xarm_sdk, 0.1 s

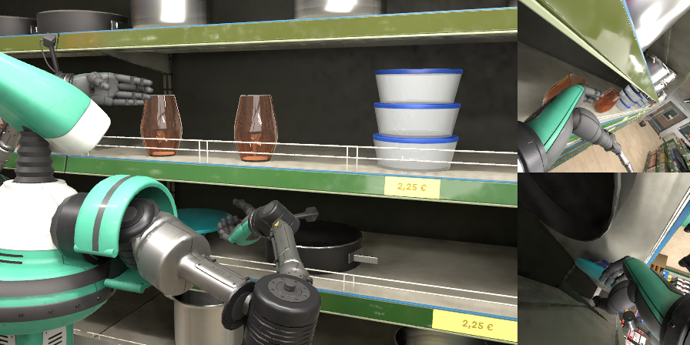R 416 -219 131, 57 75 34, 20 27 -94, 30, tips 15 24 124, 21 70 125, 4 69 125, -12 70 122, -27 72 109. L 304 -6 429, -26 -96 -12, -96 26 -3, 96, tips 15 12 123, 21 -106 124, 4 -106 125, -13 -107 122, -28 -104 102. Camera -650 -717 424, 91 37 -17, 38 -93 0
right.set_servo_cartesian([415.7, -219.3, 130.8, -70.1, 0.3, -37.0])
right.set_gripper_position(265)
right.move_thumb(15.0, 24.4, 124.5)
right.move_index(21.0, 69.5, 125.4)
right.move_middle(4.1, 69.2, 125.1)
right.move_ring(-12.5, 70.1, 121.7)
right.move_little(-27.5, 72.1, 109.2)
left.set_servo_cartesian([304.5, -6.0, 428.5, -165.1, -82.7, -120.1])
left.set_gripper_position(850)
left.move_thumb(15.0, 12.0, 123.1)
left.move_index(21.1, -105.6, 124.2)
left.move_middle(3.9, -106.2, 125.3)
left.move_ring(-12.6, -106.9, 121.5)
left.move_little(-28.1, -104.4, 102.2)

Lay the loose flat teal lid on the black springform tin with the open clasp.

right.set_servo_cartesian([418.5, -218.2, 128.4, -70.8, 0.1, -37.0])
right.set_gripper_position(262)
right.move_thumb(15.3, 24.7, 124.6)
right.move_index(20.9, 69.7, 125.7)
right.move_middle(4.1, 69.6, 124.9)
right.move_ring(-12.5, 70.1, 121.8)
right.move_little(-27.6, 71.4, 109.5)
left.set_servo_cartesian([304.7, -6.1, 428.5, -165.1, -82.7, -120.0])
